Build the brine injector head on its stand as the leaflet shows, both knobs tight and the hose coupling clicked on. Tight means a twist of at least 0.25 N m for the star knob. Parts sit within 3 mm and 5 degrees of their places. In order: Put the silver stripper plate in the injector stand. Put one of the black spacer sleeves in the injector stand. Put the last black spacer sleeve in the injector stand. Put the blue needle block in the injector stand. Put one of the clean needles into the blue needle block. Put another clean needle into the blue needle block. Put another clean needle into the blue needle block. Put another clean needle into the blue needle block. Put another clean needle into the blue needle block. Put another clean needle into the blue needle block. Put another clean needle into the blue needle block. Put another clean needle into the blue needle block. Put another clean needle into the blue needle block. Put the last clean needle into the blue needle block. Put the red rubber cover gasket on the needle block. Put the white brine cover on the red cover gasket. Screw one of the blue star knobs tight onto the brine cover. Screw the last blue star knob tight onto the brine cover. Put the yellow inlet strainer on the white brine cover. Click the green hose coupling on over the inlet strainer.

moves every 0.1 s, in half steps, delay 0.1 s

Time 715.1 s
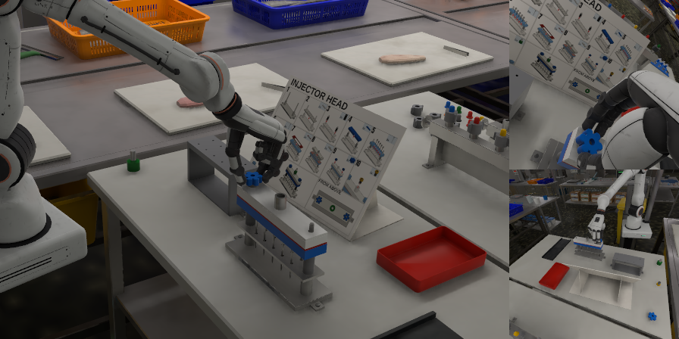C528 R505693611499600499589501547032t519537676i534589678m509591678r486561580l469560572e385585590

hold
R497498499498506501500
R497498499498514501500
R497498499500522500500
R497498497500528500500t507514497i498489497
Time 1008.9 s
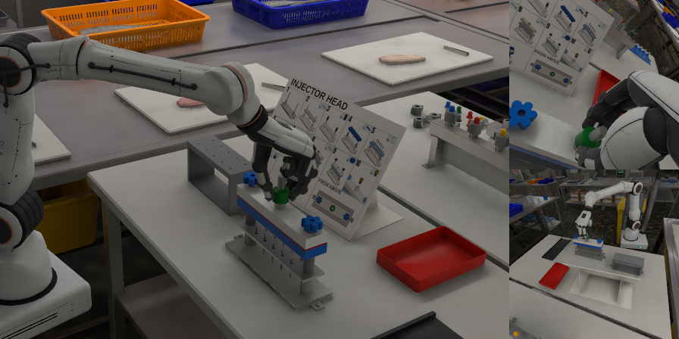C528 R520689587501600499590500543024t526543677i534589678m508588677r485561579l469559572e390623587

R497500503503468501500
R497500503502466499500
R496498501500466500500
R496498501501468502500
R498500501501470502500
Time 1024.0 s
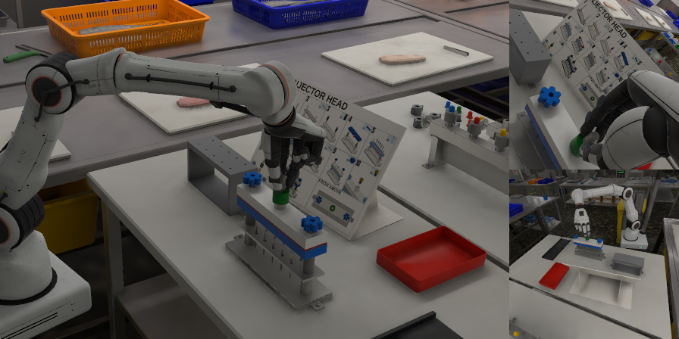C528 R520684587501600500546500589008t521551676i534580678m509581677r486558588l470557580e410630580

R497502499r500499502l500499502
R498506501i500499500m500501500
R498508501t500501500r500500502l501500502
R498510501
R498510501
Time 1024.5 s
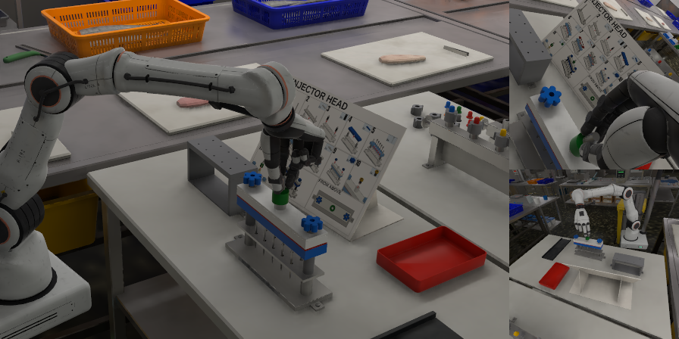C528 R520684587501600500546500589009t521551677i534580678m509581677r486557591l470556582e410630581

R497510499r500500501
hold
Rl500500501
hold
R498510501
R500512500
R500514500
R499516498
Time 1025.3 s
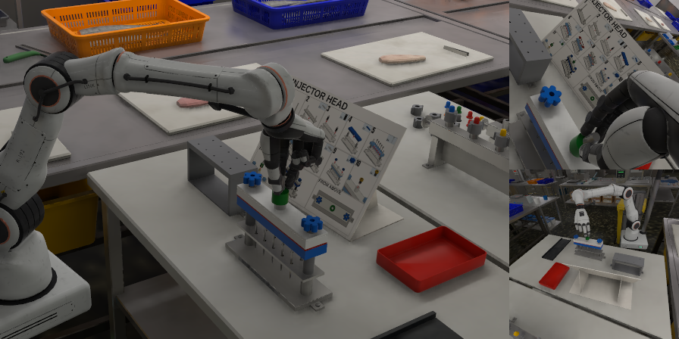C528 R520684587501600500546499589009t521550677i534580678m509580676r486558592l470556583e410629581

R499520498
R499524498
R499526498
R497530499
R497532499
R499536496
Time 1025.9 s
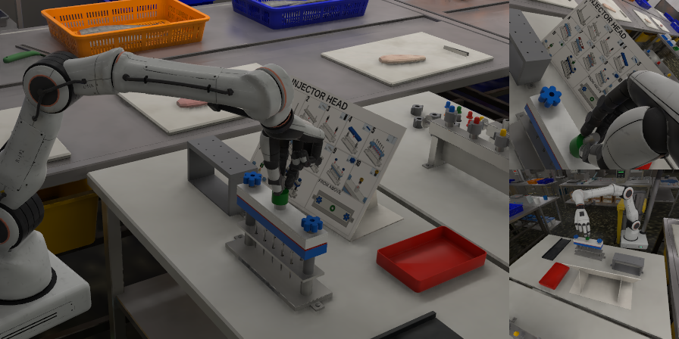C528 R520685587502600501546498589009t521549677i533579677m509579676r486558592l470556583e409629581

R499538496
hold
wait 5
R501538497
R503538497
R503538497
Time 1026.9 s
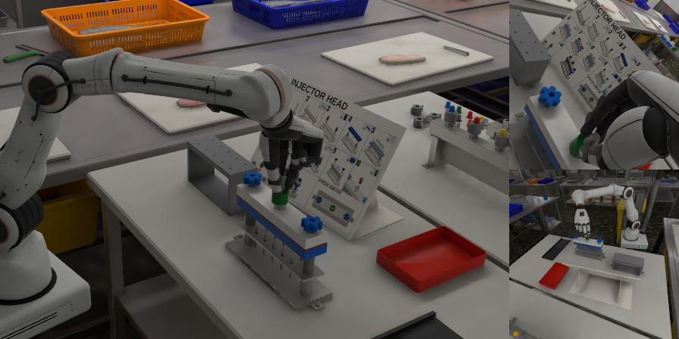C528 R520685587503600501546498589009t521549677i533579677m509579675r486558592l470556583e409629581

R503538497
R505538496
hold
R503538497
hold
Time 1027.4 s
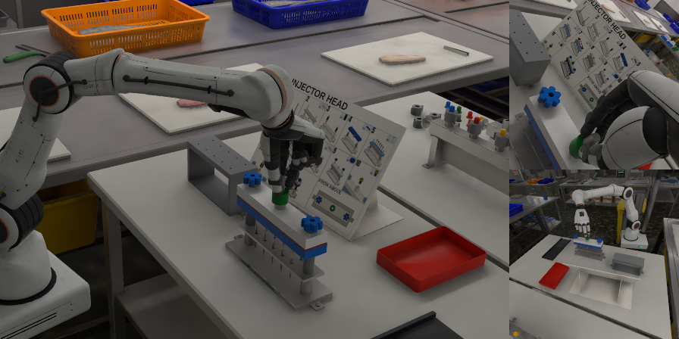C528 R520685587502600501546498589009t521548677i533578677m509579675r486558592l470556583e410630580

hold
Rt501510497i500499500m500500501
Rt502519494i499495498m500496499r500500497l500500497
Rt503529490i498490497m499492498r500500496
Rt504532489i497488496m499490497r500500496l501501496
Rr500500496l501501497
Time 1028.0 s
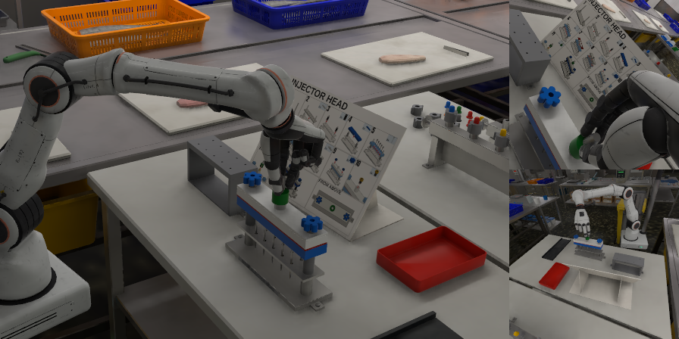C528 R520685587502600501546498589008t520549677i533578677m509579675r486558589l470556581e410630580

Rt504531488r500501496l501501497
Rr500501496l500501497
Rr499501496l500501497
hold
Rr499501496l500501497
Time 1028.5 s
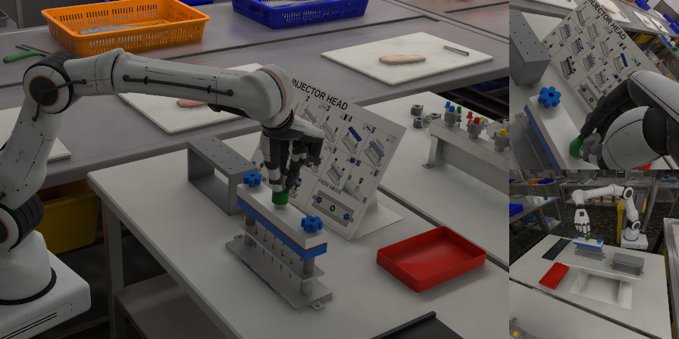C528 R520685587502600501545498589007t520550677i533578677m508579676r486559583l470558576e410629580

R503542497
R503546497
R502548495r500502498l500501499
R502550495
R503552497
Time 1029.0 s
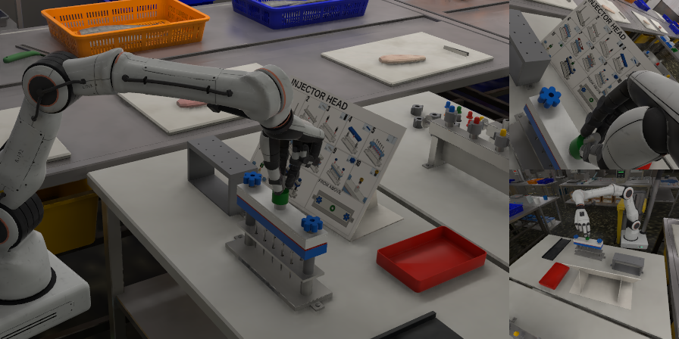C528 R520685587503600502545497589007t520550677i533578677m508579675r486560580l469559573e410629580

R505554496
R504556494
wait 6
R505552496
R505546496
R505536496
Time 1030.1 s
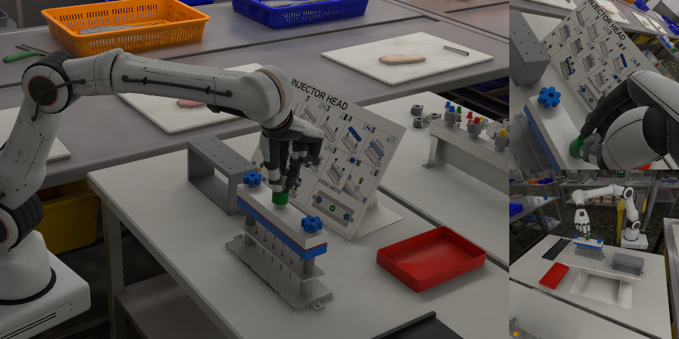C528 R520685587503600502545497589007t520550677i533578677m508579675r486561579l469560573e410629580

R503526497
R501516497
R499508498
R499502498
R497498499
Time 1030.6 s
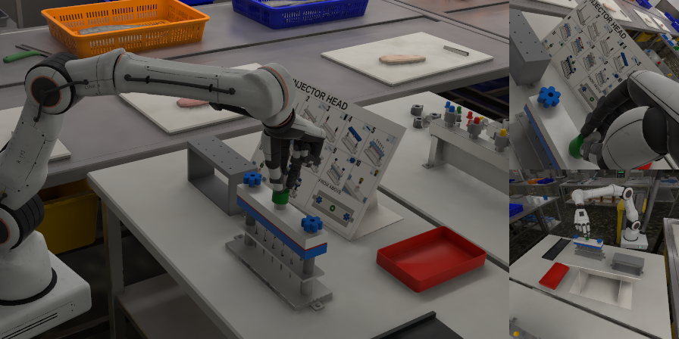C528 R521684587501600500545499589006t521552676i533578677m508580677r486561579l469560573e410630580

R497498499m500488494
R496496501
R496494500
hold
hold
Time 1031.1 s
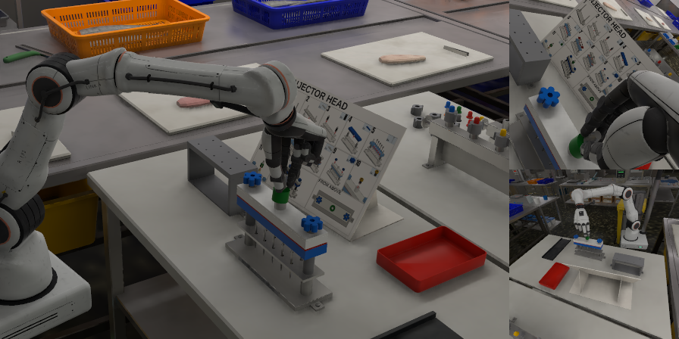C528 R521683587501600500546500589005t521553676i533578678m509580676r486561579l469560573e410630580

hold
R496500500
R495502498
R495504498
R495506498
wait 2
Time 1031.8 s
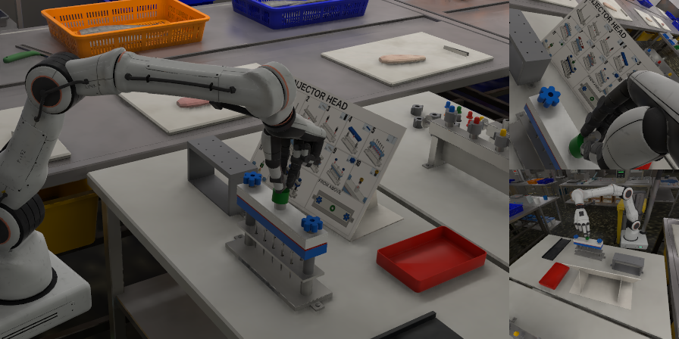C528 R521684587501600500546499589005t521553676i533578678m509580676r486561579l469560573e410630580

Rt503520493i498490496m499491496
Rt501507498i499497499m500497499
Rt500499500i500501500m500501500
Rt500499500i500502500
Rt500498500i500502500m500502500
Rt500498500i500502500m500503500
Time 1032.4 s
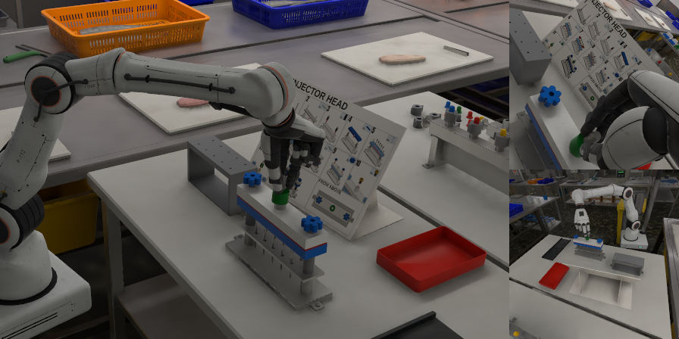C528 R520684587501600500546500589008t521551676i533580678m508580676r486561579l469560573e410630580

Rt500494500i500507500m500507501r500499502l500499502
Rt500489500i500512500m501516502r500496505l500500504
Rt501485500i500519500m501518501r500497509l500498505
Ri500513500m500512501r500499506l501497508
Rm500504500r500500503l502496505
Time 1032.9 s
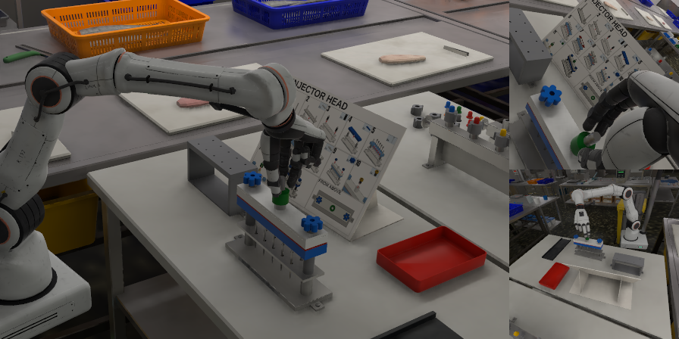C528 R520685587500600500546500589033t521540676i533593678m509596677r486557585l468559576e410630580

Rr500500503l501499503
Rl501500503
Rr500500503
Rr500500503
Rr500500503l500499501
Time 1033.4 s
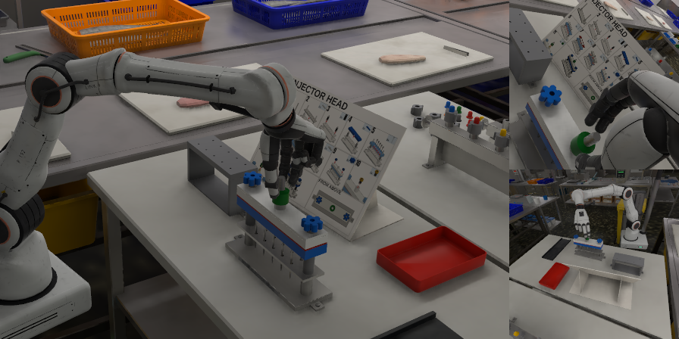C528 R520684587500600500546500589045t521534676i533600678m509600678r486557591l470556584e410630580

hold
R498500501
R498504501
R498508501
R498512501
R499514503
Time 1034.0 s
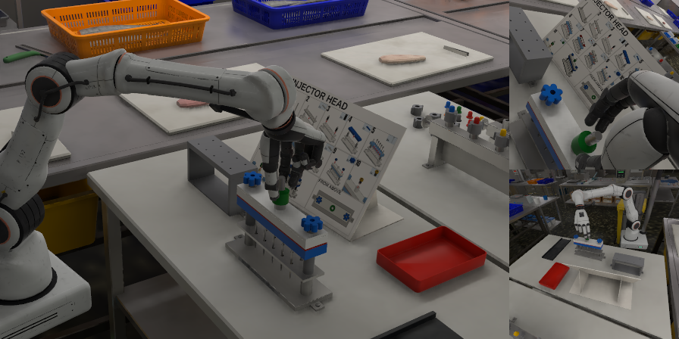C528 R520686587500600500546500589045t521534676i533600678m509600678r486557593l470555584e410630580

R499514503
R498512501
R496508500
R497504499
R498500501
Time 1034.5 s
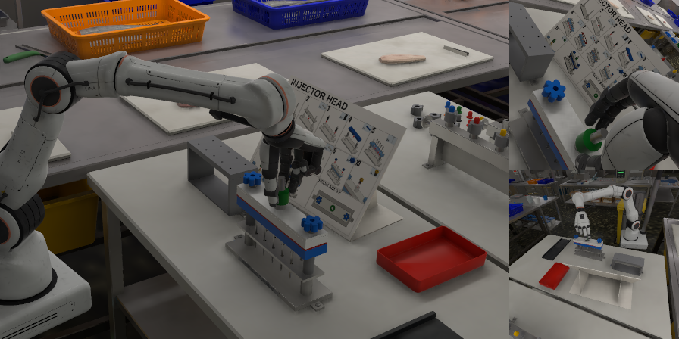C528 R520690587500600500546500589045t521534676i533600678m509600678r486557593l470555584e410630581

R498500501
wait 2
Rt500504500i500496500m500496500
hold
Rm500496500
Rt500503500i500496500m500496500
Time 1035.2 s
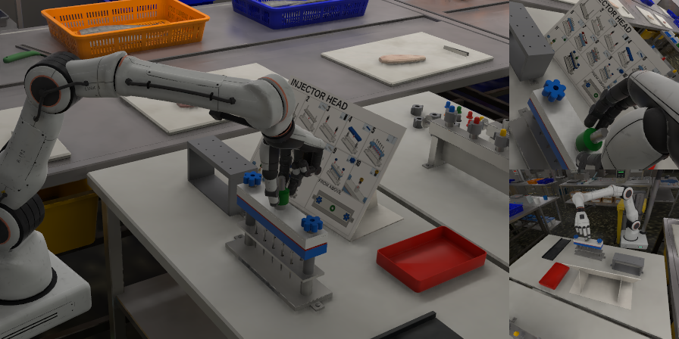C528 R520690587501600500546500589038t522537676i533596678m509596678r486557593l470555584e410629581

Rt500503500m500496500
Ri500496500m500496500
Rt500503500i500496500m500496500
Rt500503500i500496500m500496500
Rt500499500i500496500m500501500
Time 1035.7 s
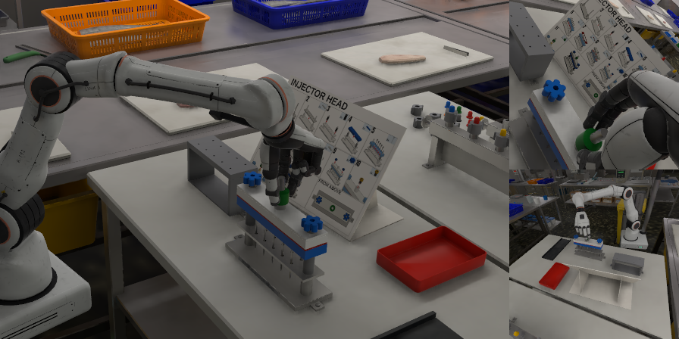C528 R520690587501600500546500589030t522540676i533591678m509591678r486557593l470555584e410629581

Ri500496500
Rt500505499i500499500m500497499
Rt501517496i499495498m499491497r500500497l501501497
Rt501518496i499495498r500500496l501501496
R498498501t501514497m500493498r500500496
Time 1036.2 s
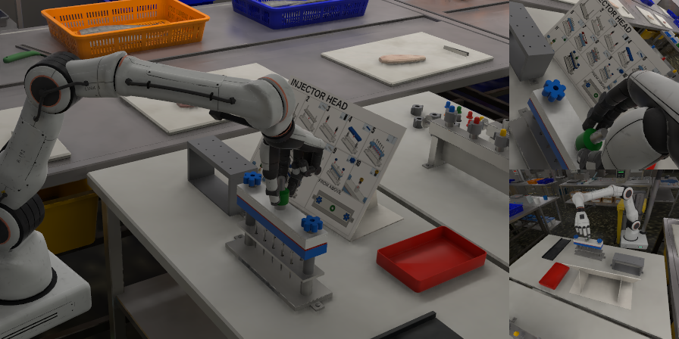C528 R520690587500600500546500589026t522542676i533589678m509590678r486557592l470556583e410629581

R498494501t501516496i499493498m500492497r500500496l501501496
R498488501t501518495i499492498m500490497r500500496
R498482501r500501496l501501497
R499476503t501519494i499491497m500489496r500501496l500501497
R499468503t501519495r500501496l500501497
